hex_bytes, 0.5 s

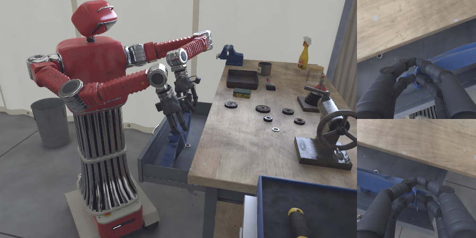R 13 533 973, 36 93 3, 7 0 -100, 0, tips 18 -4 147, 18 6 148, -18 6 148, -18 -10 148. L 60 534 1168, 27 94 -20, -59 0 -81, 0, tips 18 4 148, 18 -6 149, -18 -8 147, -18 6 147. Camera 744, 0 45 89, 100 -1 0

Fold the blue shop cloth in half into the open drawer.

87787BB248007EA7F8FFF80080080080080080080080080080080080088475EB1B8157C7804FEF800800800800800800800800800800800800
